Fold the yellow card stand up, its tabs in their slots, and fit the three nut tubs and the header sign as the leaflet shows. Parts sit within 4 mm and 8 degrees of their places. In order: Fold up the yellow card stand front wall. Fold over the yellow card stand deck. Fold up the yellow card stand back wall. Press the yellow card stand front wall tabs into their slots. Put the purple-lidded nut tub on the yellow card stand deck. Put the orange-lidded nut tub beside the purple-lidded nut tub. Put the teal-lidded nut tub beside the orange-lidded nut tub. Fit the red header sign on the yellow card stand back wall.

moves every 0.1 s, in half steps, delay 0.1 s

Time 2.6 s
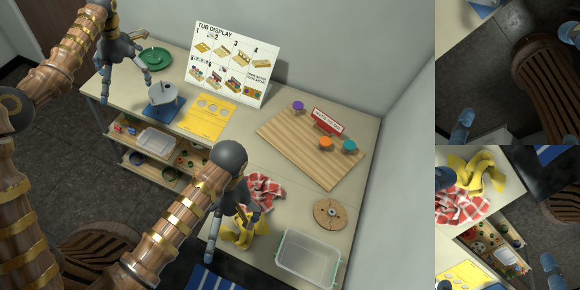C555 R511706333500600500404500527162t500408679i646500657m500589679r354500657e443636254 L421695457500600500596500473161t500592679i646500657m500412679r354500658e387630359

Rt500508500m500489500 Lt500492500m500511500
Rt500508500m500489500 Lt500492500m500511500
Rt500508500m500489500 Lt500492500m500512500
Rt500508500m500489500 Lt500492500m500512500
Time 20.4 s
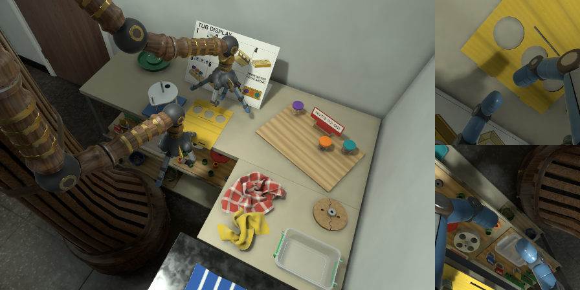C555 R466775417497600495410500544039t500471663i646500657m500529662r355500658e399678348 L510766491488597477456474414027t500524663i646500658m500477663r354500657e438650466

L499532503
L497522499497500499500r498500498
Rr517500513 Lr497500497
Lr497500497
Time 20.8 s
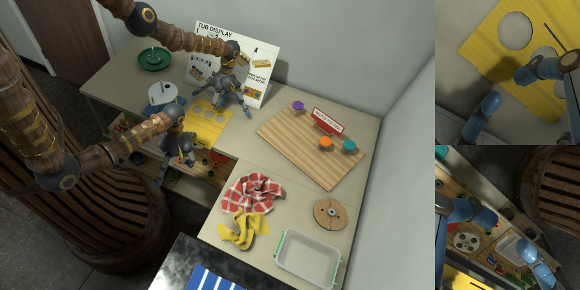C555 R466775417497600494410500545039t500471663i646500657m500529662r354500658e399678347 L511772492486595472457469415028t500524663i646500657m500476663r358500661e441647475

Lr495500496
Lr495500496
hold
L497500499502500499500t500503500m500497500
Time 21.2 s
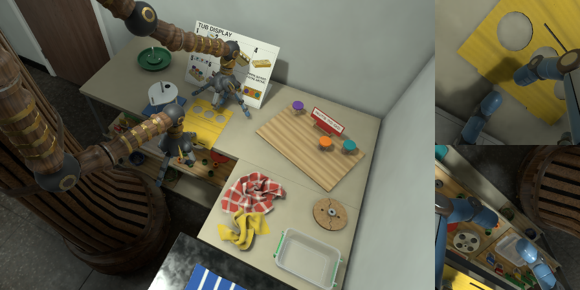C555 R466775417497600494410500545039t500471663i646500657m500529662r354500658e399678348 L511772492486595472457469415028t500524663i646500657m500476663r356500660e441648475

L495504496511500496500t500506500m500494500
L493506492522500490500
Rr517500512 L493506488526500486500
L492506490525500487500
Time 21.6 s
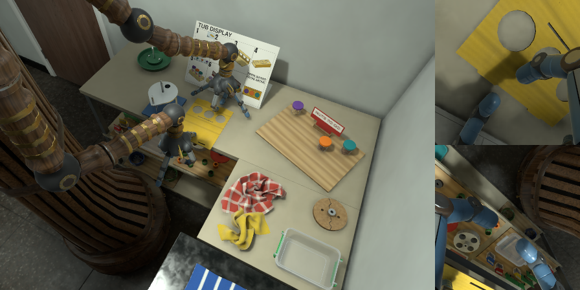C555 R466775417497600495410500545039t500471663i646500657m500529662r354500658e399678347 L511774491490598480456478413038t500529663i646500657m500472663r354500657e436651467

L495512496516500491500
L498516501
Rr518500513 L499510503
Rr516500513 L498504501
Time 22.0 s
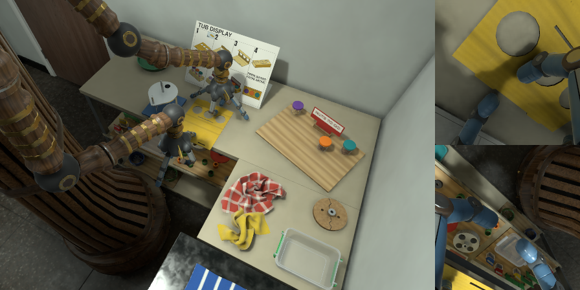C555 R466775417497600494410500544039t500471663i646500657m500529662r355500658e399678348 L510776491496600492455492411038t500530663i646500657m500472661r354500657e429656459

L497502499
Rr517500513 Lm501497502
Rr516500512
L494502494m501497503
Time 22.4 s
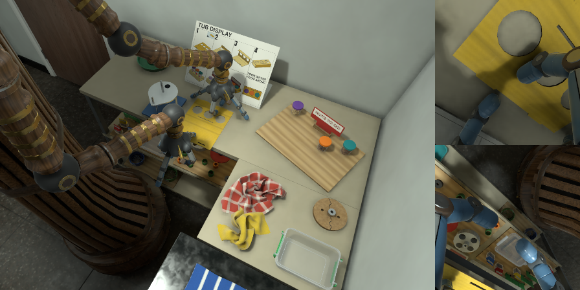C555 R466775417497600495410500544039t500471663i646500657m500529662r355500658e399678347 L510776491497600492455492411038t500530663i646500657m500472661r354500657e429656459

L492502489
L490502485m501497503
Rr515500511 L490500485
Rr514500511 L492496490m500497503
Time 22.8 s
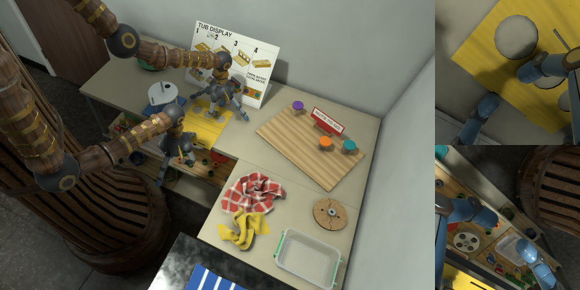C555 R466775417497600495410500544039t500471663i646500657m500529662r355500659e399678347 L510776489497600493455492411040t500530663i646500657m500471662r354500657e427657457

L496490497
Rr514500511 L497482499
L496474497m500501499
L494466494m500502498e495498478
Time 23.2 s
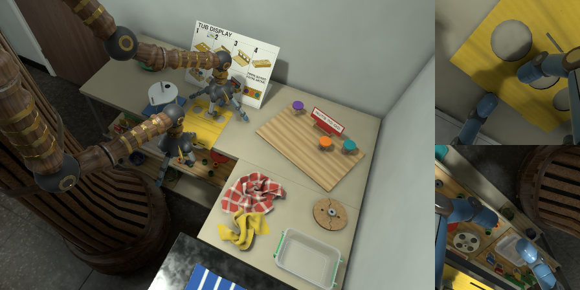C555 R466775417497600495410500544039t500471663i646500657m500529662r355500658e399678347 L509773488497600492455492411043t500530663i646500657m500468665r354500657e425658454

L492458490
Rr514499511 L493456488m500502499
L490458485
Rr514499510 L489460481
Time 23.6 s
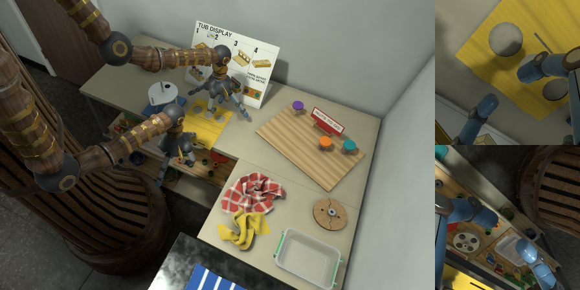C555 R466775417497600495410500544039t500471663i646500657m500529662r354500658e399678347 L508765486497600492455492411041t500530663i646500657m500469663r354500657e422658449

L487462480
Rr514500510 L486468478
Rr515500511 L488474482
Rr516500512 L496482497
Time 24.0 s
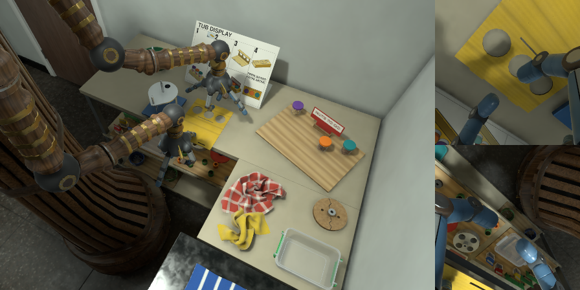C555 R466775417497600494410500544039t500471663i646500657m500529662r354500657e399678348 L505756481497600492455492411040t500530663i646500657m500470663r354500657e415660443

L506492515499500503500t500497500m500503500
L514508529494500506500t500494500m500505500
L516524537488500507500m500505500
Rr516500513 L514534538485500506500t500495497i498500502m500508496r502500502e574466551
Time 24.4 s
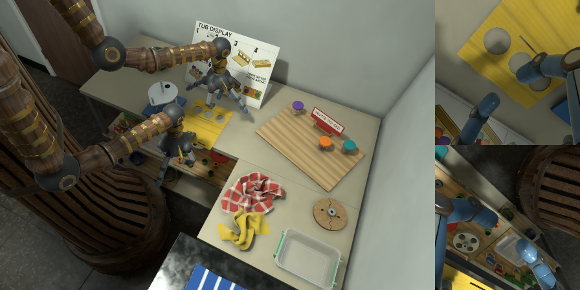C555 R466775417497600494410500544039t500471663i646500657m500529662r355500657e399678348 L507756483495599491455489411035t500527663i646500657m500473663r354500657e420658446

Rr517500513 L513538532483500507500t500499500i500500501m500502500r501500500e573464563
Rr515500512 L511540524483500507500e564468579
Rr514500511 L506544519485500506500r499500499
L503540510489500504500r497500497
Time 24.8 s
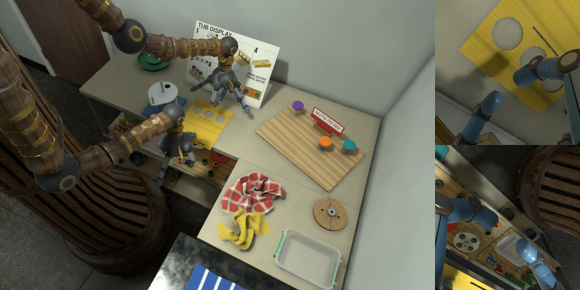C555 R466775417497600495410500544039t500471663i646500657m500529662r355500658e399678347 L510766490488596477457474414027t500524663i645500658m500477663r358500661e438649465

Rr514500511 L497534504r497500497
L497520499497498499500i502500498r495500496
Rr513500510 L496508497r497500497
hold
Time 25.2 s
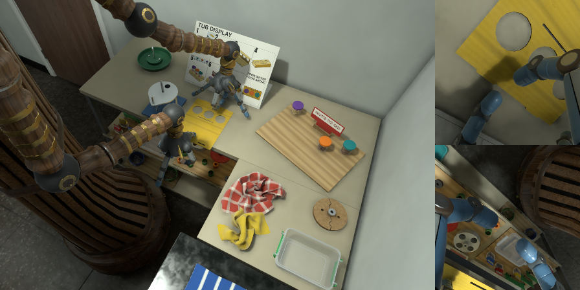C555 R466775417497600495410500544039t500471663i646500657m500529662r355500658e399678347 L510772491486595472457469415028t500524663i644500659m500477663r359500662e441648474

Lr495500496
Lr497500497
L497500499507500496500t500505500m500494500
Rr513500510 L495504496517500493500t500506500r495500496
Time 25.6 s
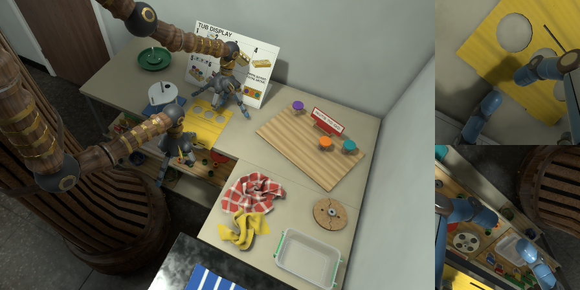C555 R466775417497600494410500544039t500471663i646500657m500529662r354500658e399678347 L510773491486595472458469415028t500524663i644500659m500477663r358500661e441648474

L492506490524502489500r495500496
L495506491526502486500
Rr512500510 L497510495521500488500
L496514497511500494500
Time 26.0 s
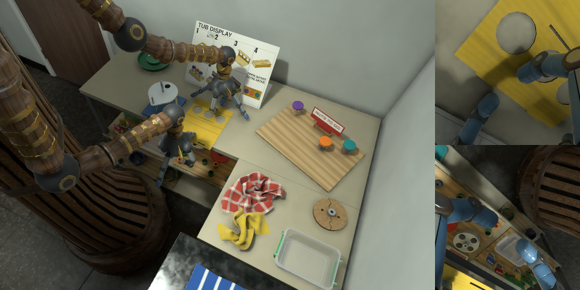C555 R466776417497600494410500544039t500471663i646500657m500529662r354500657e399678347 L510774490495599490455488411039t500530663i644500659m500471663r355500658e430655458

L498514501
hold
Rr512500510 Lm500498501
Lm500497502
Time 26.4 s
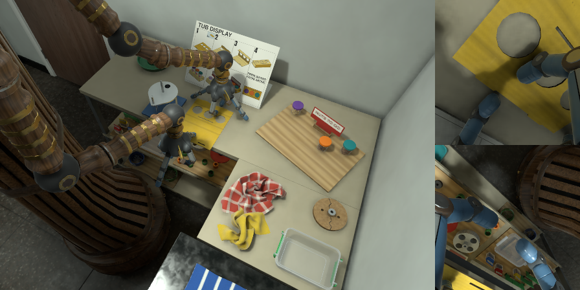C555 R466775417497600494410500544039t500471663i646500657m500529662r354500658e399678347 L510776490496600492455492411038t500530663i644500659m500472661r354500658e430655458

Rr511500509
Rr511500509 L494502497m501496503
L492502490
L491502487
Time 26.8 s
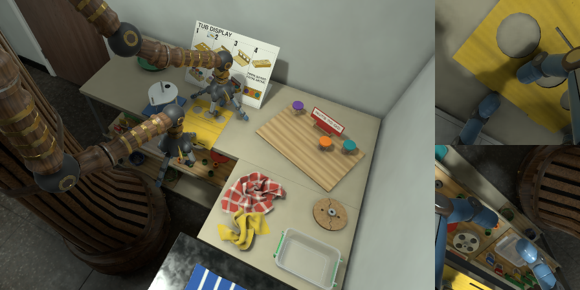C555 R466776417497600494410500544039t500471663i646500657m500529662r354500657e399678347 L510776490497600493455492411039t500529663i644500659m500471662r354500658e429656457

L490502485
Rr512499509 L492498489m500497503
L494492494m500498503
L495486498
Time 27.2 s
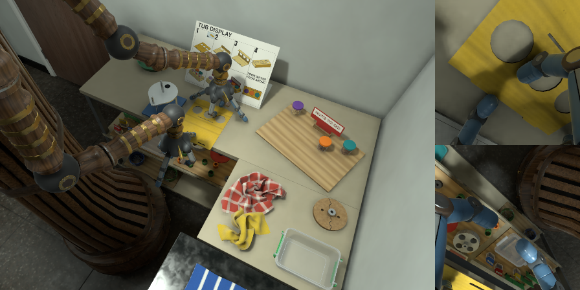C555 R466776417497600494410500544039t500471663i646500657m500529662r354500657e399678347 L509776488497600493455492411042t500530663i644500659m500468663r354500658e427657455

L496480500m500502500
Rr513500510 L495470496m500503498
Rr514500511 L493462492e494498476
L492458486m500504497
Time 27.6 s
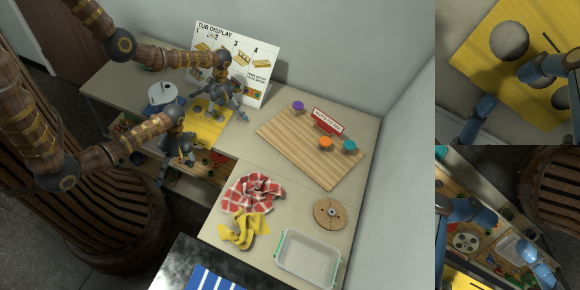C555 R466776417497600494410500544039t500471663i646500657m500529662r354500657e399678347 L509771487497600492455492411043t500530663i644500659m500467665r354500658e425658453

Rr514500511 L490456482m499505497
L488460479m499507496
Rr514500511 L487462475m499508496
Rr514500511 L486466474m499509496
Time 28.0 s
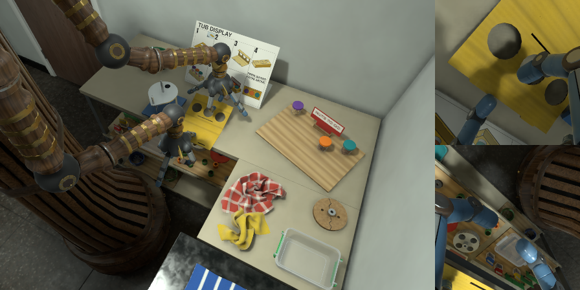C555 R466775417497600494410500544039t500471663i646500657m500529662r355500658e399678347 L507762485497600493455492411045t500530663i644500659m500466665r354500658e420658446

L488470477m500504498
L492478490m500499501
Rr513500510 L500486509
L509498525495500503500t500494500i502500498m500503501
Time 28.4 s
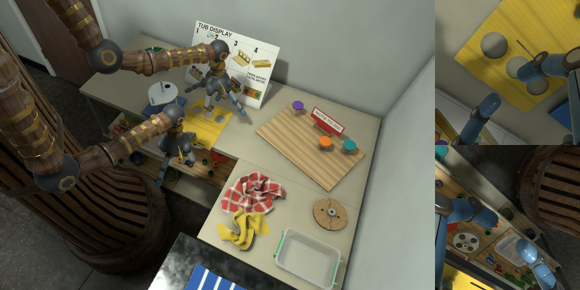C555 R466775417497600495410500544039t500471663i646500657m500529662r355500658e399678347 L505755480497600492455492411038t500530663i644500659m500472662r354500658e417659442

L516516534489500506500
Rr512499510 L516530537488500507500t500499500m500501500e572468547
L514538533486500508500t500495497i501500499m500508496r502500501e573464558
L513540527483500507500t500499500i503500497m500501500r500500499e566468575
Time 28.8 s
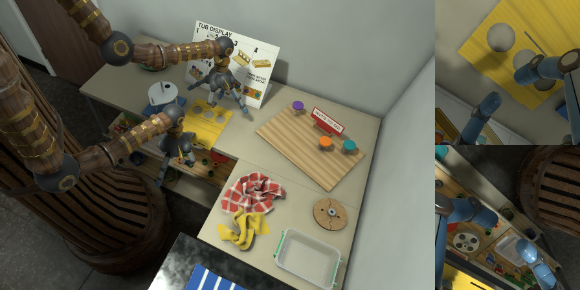C555 R466775417497600495410500544039t500471663i646500657m500529662r355500658e399678347 L508759486492599486455484412031t500525663i643500660m500475663r354500658e427655449

L508542523485498506500t500495497i501500499m500506496r502500502
Rr511499509 L504542516487498505500t500501501i504500496m500498502r498500498
L499538507490500503500i505500496r499500499
L498528501496500500500
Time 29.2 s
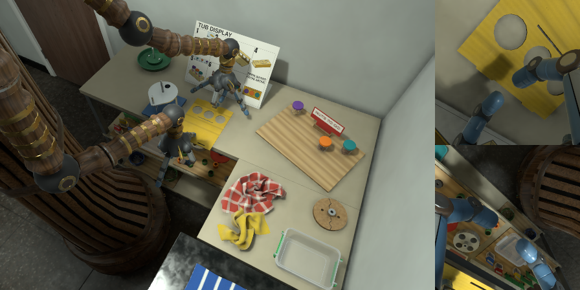C555 R466775417497600495410500544039t500471663i646500657m500529662r355500658e399678347 L510769490486596475457471414023t500522661i642500661m500479660r354500658e439649467

Rr510500508 L497514499i503500497
L499502498r497500497
Rr509500507 Lr497500497
Rr510500508 Lr497500497
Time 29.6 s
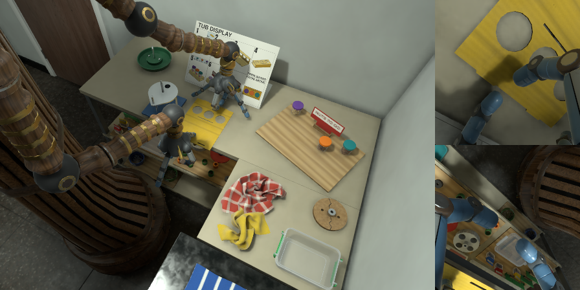C555 R466775417497600495410500544039t500471663i646500657m500529662r355500658e399678347 L510773491486595473457469415027t500523663i646500657m500477663r359500662e441647474

L497500499502500499500t500503500m500497500r497500497
L496502497511500494500t500506500m500494500r497500497
L494506494519500489500
L493506492526502488500
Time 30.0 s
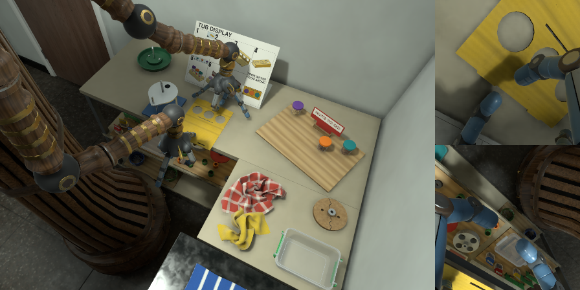C555 R466775417497600495410500544039t500471663i646500657m500529662r354500658e399678347 L510773490488596476457473414033t500526663i646500657m500474663r362500665e439649470

L496506493527502487500
Rr510500508 L497512495516500491500r494500495
L497516499
L497512504
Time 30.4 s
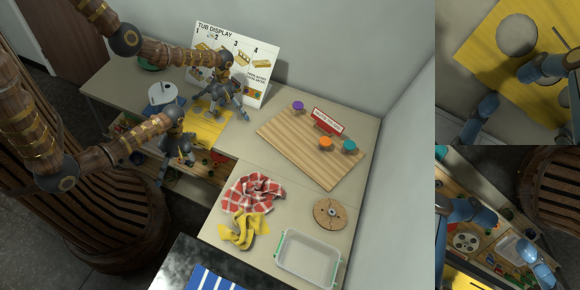C555 R466776416497600494410500544039t500471663i646500657m500529662r354500657e399678347 L510776489496600492455491411039t500529663i646500657m500471663r362500665e430655458

Lr495500496
Lm501497502r495500496
L497502499500500500500m501497503r495500496
L495502498m501496503r496500496
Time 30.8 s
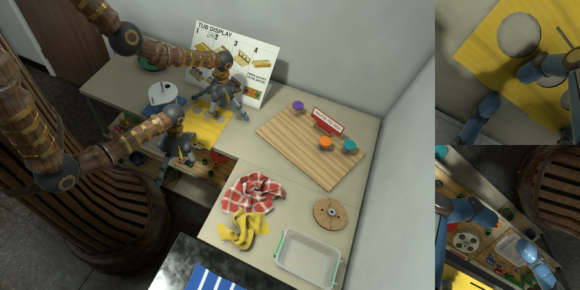C555 R466775417497600495410500544039t500471663i646500657m500529662r354500658e399678347 L510776490496600492455491411037t500529662i646500657m499473661r358500661e430655458

Rr510499508 L492502498t500501501
L486502496m501496504r497500497
L486502492
L487502489m499497503
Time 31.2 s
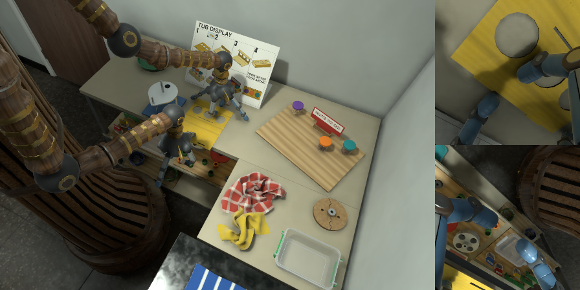C555 R466776417497600495410500544039t500471663i646500657m500529662r354500657e399678347 L509776489496600493455492411040t500530663i646500657m501471662r357500661e429656457

L489504488m499497503r496500496
Rr509500508 L491504491m499497503r496500496
L492506493
L493506495m498500502r497500497
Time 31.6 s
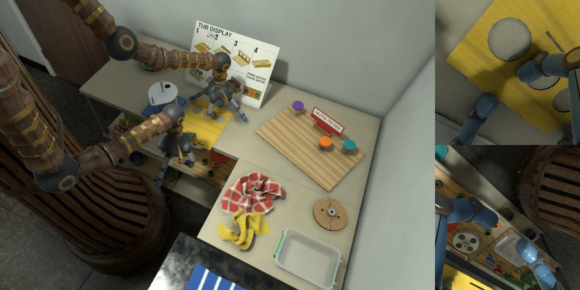C555 R466776417497600494410500544039t500471663i646500657m500529662r354500657e399678347 L508776488497600493455492411043t500530663i646500657m501468663r357500660e426657455

Rr509500507 Lm498501502
Rr508500506 Lm498502501
Rr508500507
Rr510499508 L494502497m498503501r497500497
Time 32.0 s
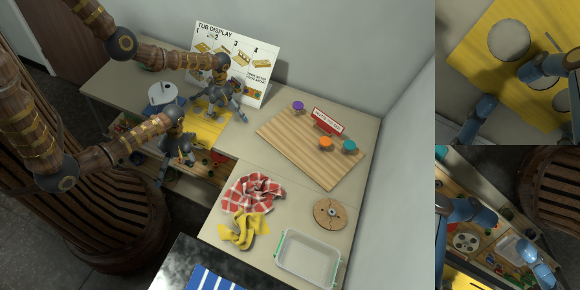C555 R466776417497600494410500544039t500471663i646500657m500529662r354500657e399678347 L508776488497600493455492411044t500530663i646500657m501467664r358500661e426657455

L494498497
R497510499r509499508 L495496498m498504500
Rr510499508 L495492498m498505499r497500497
L495490498m498506498
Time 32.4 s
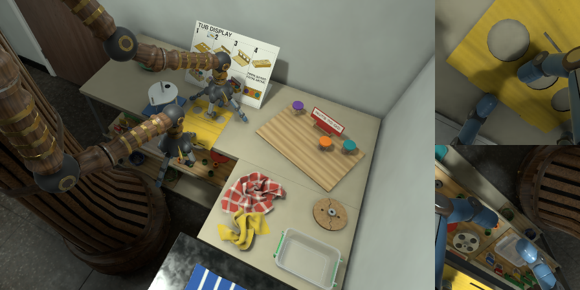C555 R466776417497600495410500544039t500471663i646500657m500529662r353500657e399678347 L508775487496600493455492411044t500530663i646500657m500467666r359500662e426657454

Rr509500507 L495488498m498506497r497500497
Rr509500508 L494488497m498507496r497500497e503496489
L494488497m498508495r497500497
L495492496r494500494
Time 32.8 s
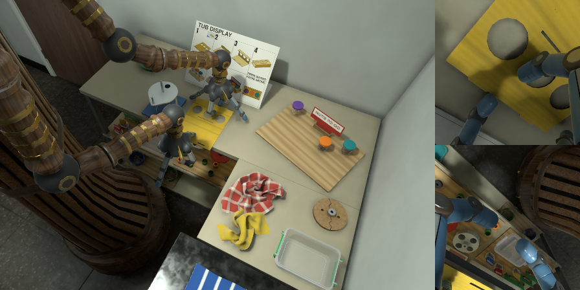C555 R466776417497600495410500544039t500471663i646500657m500529662r354500657e399678347 L508772487496600492455492411044t500530663i646500657m500467666r361500663e425657452

Rr511499509 Lm499509494
Rr512499509 Lm499509494
Rr511499508 Lm499509494
Rr509500507 L495496496m499510494
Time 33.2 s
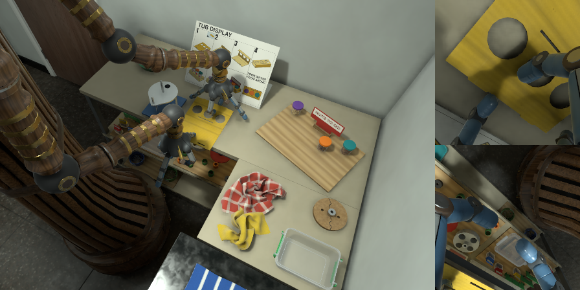C555 R466775417497600495410500544039t500471663i646500657m500529662r355500658e399678347 L508772488496600493455492411043t500530663i646500657m500468664r360500663e425657452

L493486492
L492474489m499510494
L491468487
L489468483
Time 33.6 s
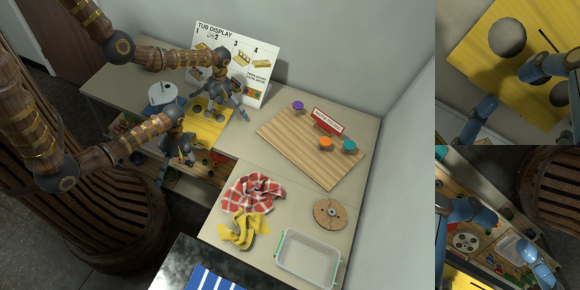C555 R466776417497600495410500544039t500471663i646500657m500529662r354500658e399678347 L508768487497600493455492411042t500530663i646500657m500469663r360500663e423658448

L488470482
L487470480
L486470478m499509496
L487474475m499508497
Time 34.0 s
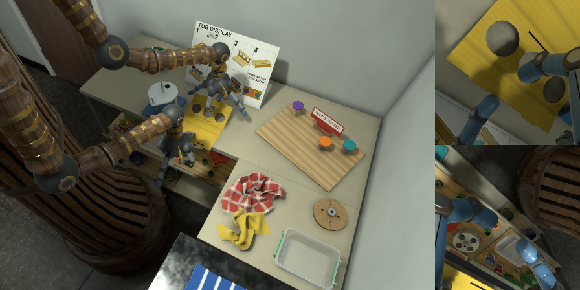C555 R466776417497600495410500544039t500471663i646500657m500529662r354500658e399678347 L506760484497600493455492411040t500530663i646500657m500471661r360500663e419659444

L487478475m499507498
L486482478m499505500
L494486494m500503501
L506492515t500496500m500500503
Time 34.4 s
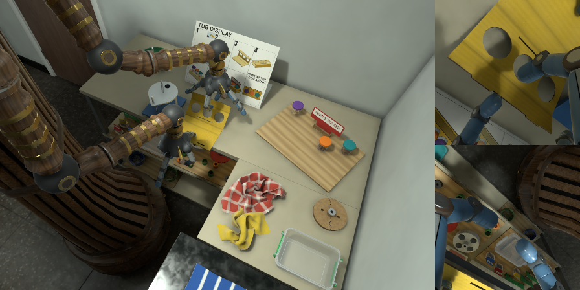C555 R466776417497600495410500544039t500471663i646500657m500529662r354500657e399678347 L504756480496600493455492411034t500530663i646500657m499477659r360500663e416659441

L515506528493500504500t500494500m501500503
L519522535488500507500m501499502e566472541
L519532535485500506500t500495497i497500502m501506497r495500496e574464551
L516536530483500507500t500499500i500500501m500499501r497500498e570466566
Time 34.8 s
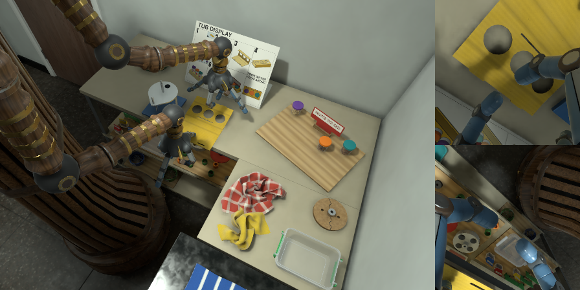C555 R466776416497600494410500544039t500471663i646500657m500529662r354500657e399678347 L507757485493599488455486412029t500525663i646500657m500477662r360500663e424656446

Rr509499508 L512540526485500506500r497500497e559472579
L506544519485498506500i502500499m500497502r496500496
L502542512489498504500
L500534504494500501500
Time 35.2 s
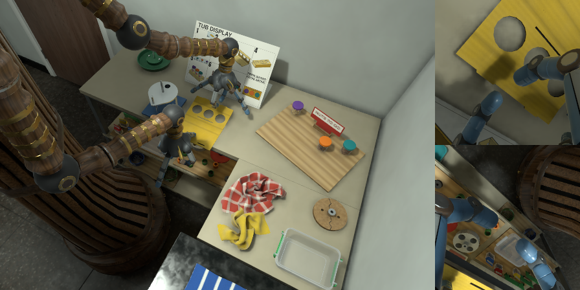C555 R466776416497600495410500544039t500471663i646500657m500529662r354500657e399678347 L510767489487596476457473414028t500524663i646500657m500477663r357500660e438649463

Rr508499507 L497524499496500500500
hold
Rr507499506
hold
